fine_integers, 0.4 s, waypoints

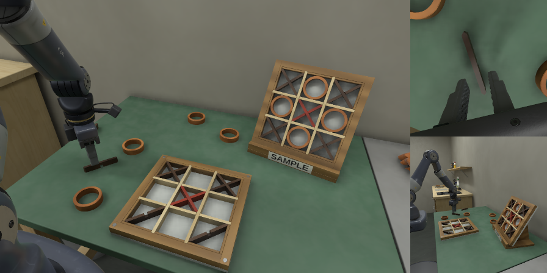R 432 158 43, 0 0 -100, -64 -77 1, 28. Base. Camera -3 -308 506, 78 25 -57, 32 -95 2
43204,15775,4321,29503,-10670,-52,2821,0,0,0

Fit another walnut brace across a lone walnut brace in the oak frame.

43265,15724,1508,29512,-10674,-36,2821,3,-12,-1
